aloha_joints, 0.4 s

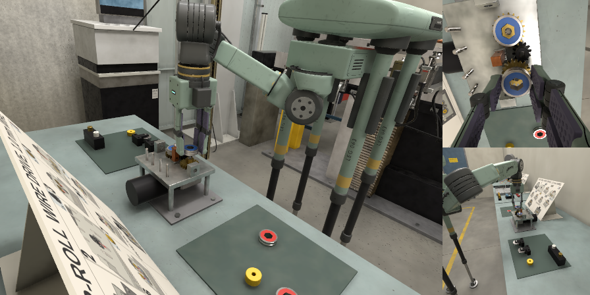R joints 59 112 -73 110 -64 97 151, 651 8 133, 0 0 -100, -100 10 0, 36. Torso joints 619. Base. Camera 958 459 390, -60 -68 -43, -77 63 9
[1.034, 1.950, -1.283, 1.919, -1.111, 1.694, 2.639, 0.30, 0.619, 0.000, 0.000, 0.000]

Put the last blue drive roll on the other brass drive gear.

[1.035, 1.933, -1.311, 1.945, -1.136, 1.666, 2.649, 0.19, 0.619, 0.000, 0.000, 0.000]
